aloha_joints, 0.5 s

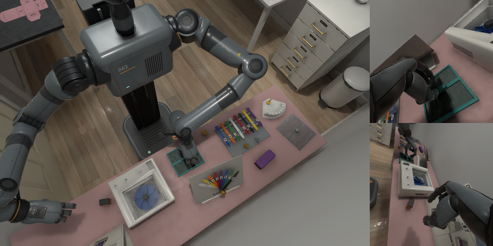R joints -14 52 40 114 91 -98 -46, 390 -485 223, 0 0 -100, 64 76 0, 23, tips 17 19 124, 26 73 125, 6 44 75, -13 40 67. L joints 71 45 -89 117 -147 75 -83, 433 11 63, 0 0 -100, -100 6 0, 23, tips 17 -29 122, 26 -69 124, 6 -67 124, -13 -40 66. Torso joints 696. Base. Camera 612 -144 1043, -31 23 -92, 54 84 3
[1.236, 0.780, -1.552, 2.043, -2.569, 1.302, -1.454, 0.24, 0.017, -0.029, 0.122, 0.026, -0.069, 0.124, 0.006, -0.067, 0.124, -0.013, -0.040, 0.066, -0.244, 0.901, 0.691, 1.991, 1.586, -1.707, -0.798, 0.23, 0.017, 0.019, 0.124, 0.026, 0.073, 0.125, 0.006, 0.044, 0.075, -0.013, 0.040, 0.067, 0.696, 0.000, 0.000, 0.000]

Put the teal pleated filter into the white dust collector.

[1.208, 0.752, -1.574, 2.006, -2.608, 1.283, -1.438, 0.30, 0.017, -0.024, 0.123, 0.025, -0.069, 0.125, 0.006, -0.070, 0.125, -0.013, -0.040, 0.067, -0.244, 0.901, 0.691, 1.990, 1.586, -1.707, -0.798, 0.24, 0.016, 0.020, 0.124, 0.026, 0.073, 0.125, 0.006, 0.044, 0.075, -0.013, 0.040, 0.067, 0.696, 0.000, 0.000, 0.000]
